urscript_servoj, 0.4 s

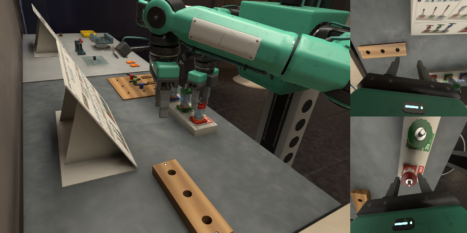R joints 94 14 -95 114 -88 85 -11, 428 38 94, 0 0 -100, -94 -35 0, 50. L joints 94 35 -83 88 -87 99 -141, 646 179 185, 0 0 -100, -26 -96 0, 49. Torso joints 580. Base. Camera 888 658 453, -45 -76 -48, -88 47 7
servoj([1.6440, 0.2496, -1.6624, 1.9846, -1.5382, 1.4756, -0.1945]) # right
rq_move(139) # right
servoj([1.6391, 0.6065, -1.4550, 1.5397, -1.5230, 1.7238, -2.4691]) # left
rq_move(141) # left
set_torso([0.580])
set_base([0.000, 0.000, 0.0000])

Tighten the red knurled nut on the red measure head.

servoj([1.6381, 0.2496, -1.6552, 1.9858, -1.5413, 1.4854, -1.0648]) # right
set_base([0.000, 0.000, 0.0002])
